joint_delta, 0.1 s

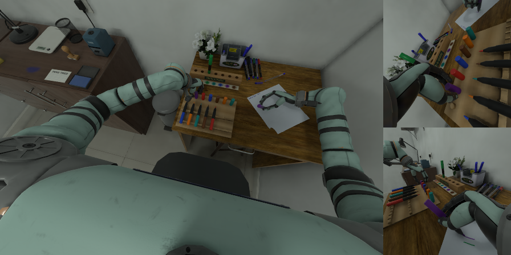R joints 29 36 -7 74 124 -96 11, 479 -221 60, -45 61 -65, 80 60 0, 10, tips 13 27 104, 18 50 105, 3 51 105. L joints 42 40 -47 104 58 -73 44, 497 92 42, 0 0 -100, -81 59 0, 25, tips 13 -21 104, 20 -58 105, 5 -58 105. Torso joints 230. Base. Camera 126 14 577, 33 11 -94, 22 -97 -3

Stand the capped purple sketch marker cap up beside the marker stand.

R500505499511504500511490t501510497i499494497m500497499 L500499499499499500500499t500500500i500500500m500500500 B500500500
